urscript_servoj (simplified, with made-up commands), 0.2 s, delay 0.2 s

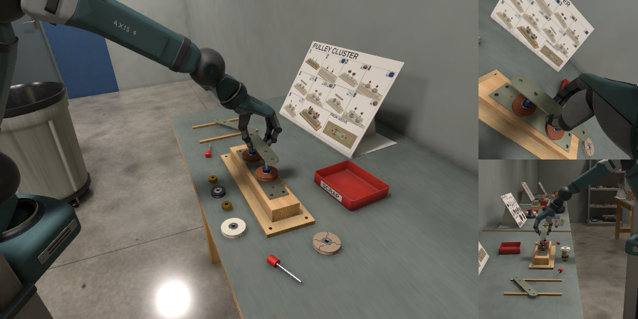R joints 59 19 105 19 2, 368 -483 137, 2 1 -100, 49 -87 0, 28, tips 15 25 124, 20 68 125, 4 69 125. Torso joints 580. Base. Camera -323 -593 505, 84 20 -51, 19 -98 -7
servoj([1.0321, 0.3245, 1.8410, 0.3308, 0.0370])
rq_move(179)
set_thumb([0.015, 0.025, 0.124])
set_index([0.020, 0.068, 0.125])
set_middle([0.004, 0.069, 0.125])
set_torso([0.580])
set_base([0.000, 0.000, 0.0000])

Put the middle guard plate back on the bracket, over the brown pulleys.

servoj([1.0334, 0.3295, 1.8425, 0.3243, 0.0361])
rq_move(219)
set_thumb([0.017, 0.047, 0.117])
set_index([0.020, 0.053, 0.121])
set_middle([0.004, 0.062, 0.123])
set_base([0.000, 0.000, 0.0002])
